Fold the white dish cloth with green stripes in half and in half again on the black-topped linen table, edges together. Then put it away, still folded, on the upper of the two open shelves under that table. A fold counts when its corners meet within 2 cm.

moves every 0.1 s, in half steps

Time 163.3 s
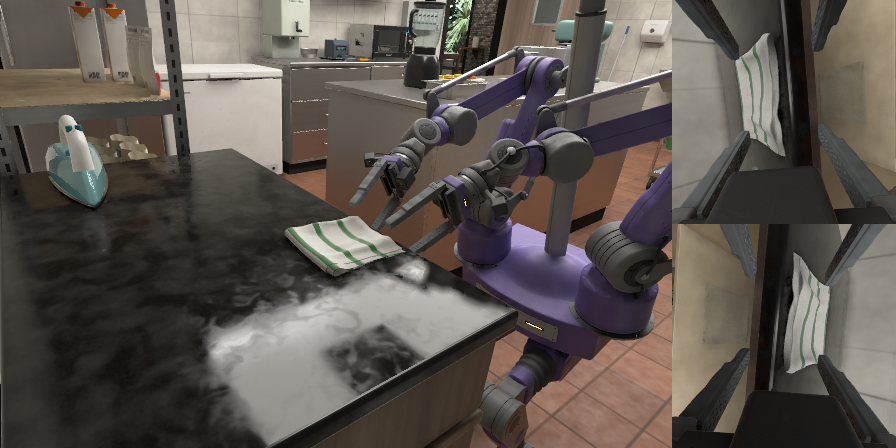C525 R517584437446549432460414469080e631522537 L528584419422552464544585528080e679520439

R489522490501500498500 L489522487
R491522491 L489522490501500498500
R493522492 L492522494
R495522497 L495522497501500498500
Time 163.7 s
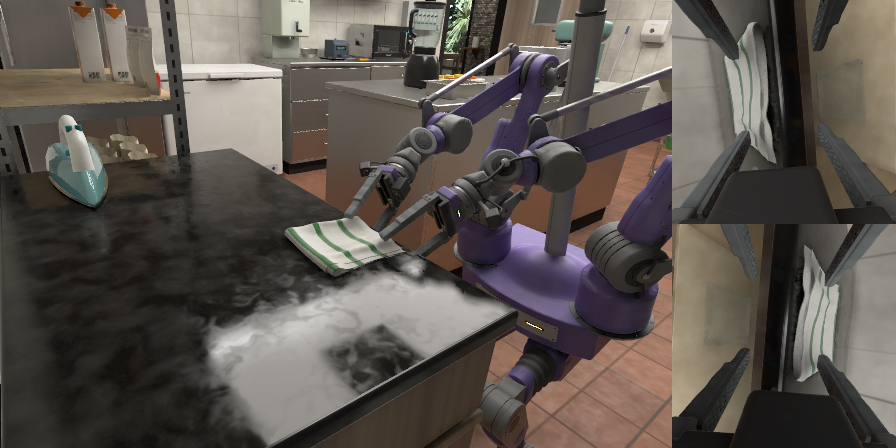C525 R515589435447550432459414469080e626521534 L526589417423553464544585529080e674519440

R497520501501500498500 L498522499
R499518502 L500520500
R500516500 L500516500
R500510500
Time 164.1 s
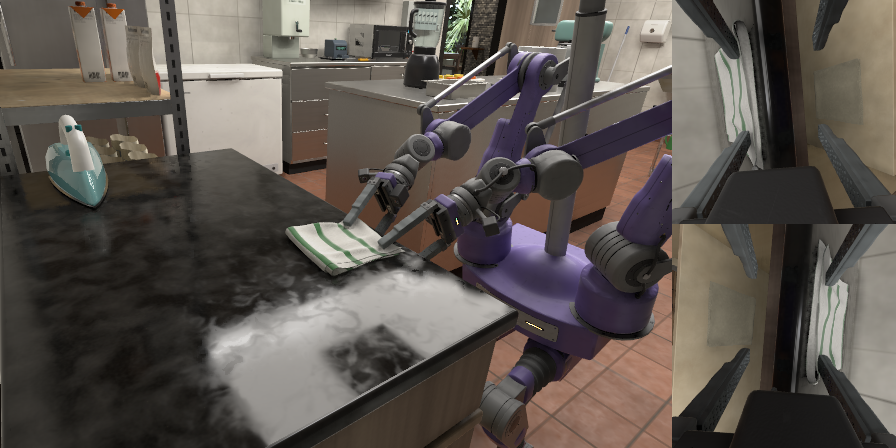C525 R515592435447550432459414469080e624520533 L526592417423552464544585528080e671519440

hold
L500506500
hold
R502504501
R505504503 L504506505
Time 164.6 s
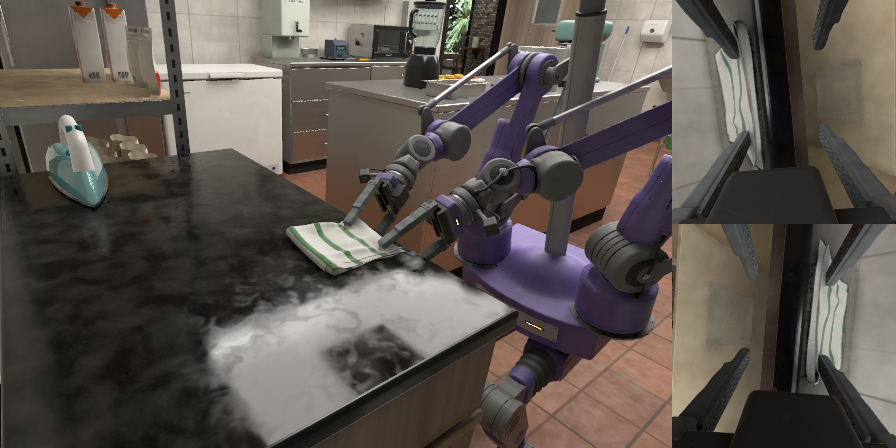C525 R515592436447550432459414470080e625520533 L526592417422552464544585528080e671519440

R509504505 L507506508
R511504508 L512504511
R511504508 L514504512
R513504509 L515504510
